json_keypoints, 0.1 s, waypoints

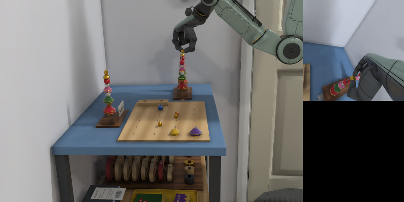R 529 -36 948, 5 -5 -100, 76 -64 7, 7, tips 22 37 129, 24 71 131, 8 54 77, -13 52 68. Base. Camera 276 1308 1155, 27 -92 -29, -96 -27 -4
{"arm": {"points": [522.3, -30.5, 1067.2, 518.5, -27.3, 946.6, 539.0, -44.6, 948.5], "thumb": [22.4, 36.6, 128.9], "index": [24.0, 71.2, 130.9], "middle": [8.4, 53.8, 76.5], "ring": [-13.3, 51.7, 67.8]}, "base": [0.0, 0.0, 0.000]}

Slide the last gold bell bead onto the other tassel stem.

{"arm": {"points": [527.8, -26.8, 1064.7, 527.2, -25.6, 944.3, 542.3, -38.6, 945.8], "thumb": [23.2, 40.2, 127.4], "index": [25.0, 67.6, 129.6], "middle": [8.4, 53.9, 76.5], "ring": [-13.3, 51.7, 67.7]}, "base": [-0.9, 0.0, 0.000]}
